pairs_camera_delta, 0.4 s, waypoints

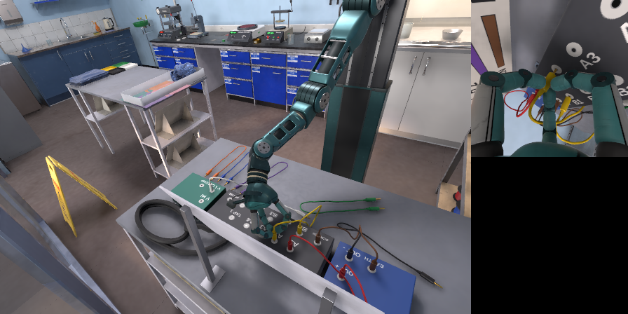R 110 222 683, 35 93 5, 69 -30 66, 10, tips 0 -15 137, 10 6 134, -12 7 137. Base. Camera 1503, -12 -79 -60

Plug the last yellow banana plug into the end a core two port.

position x=-1 y=-1 z=+2 rotation rx=+8.6 ry=-2.6 rz=+3.0 grip=-10 thumb thumb_x=+0 thumb_y=+3 thumb_z=-2 index index_x=+1 index_y=+0 index_z=+0 middle middle_x=+4 middle_y=-2 middle_z=-2 | base forward=+0 left=+0 turn_left=+0.0
